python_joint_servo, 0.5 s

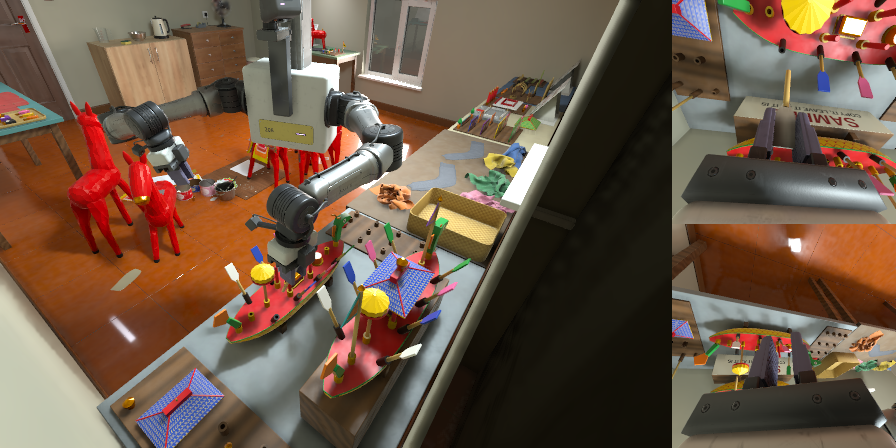R joints 80 42 -65 108 -79 100 150, 475 -156 1080, -13 24 -96, -99 -14 10, 20. L joints 97 27 -100 56 101 -87 93, 689 249 1036, 0 -4 -100, -91 41 -1, 23. Torso joints 321. Base. Camera 1139 437 1552, -77 -17 -62, -25 97 4
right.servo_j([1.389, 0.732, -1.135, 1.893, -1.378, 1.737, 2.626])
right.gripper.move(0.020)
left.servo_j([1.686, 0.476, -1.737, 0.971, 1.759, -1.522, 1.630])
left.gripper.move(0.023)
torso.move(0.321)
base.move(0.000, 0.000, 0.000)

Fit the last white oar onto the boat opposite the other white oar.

right.servo_j([1.390, 0.728, -1.135, 1.890, -1.378, 1.738, 2.626])
left.servo_j([1.687, 0.479, -1.735, 0.968, 1.759, -1.522, 1.625])
left.gripper.move(0.001)
base.move(0.006, 0.013, -0.026)
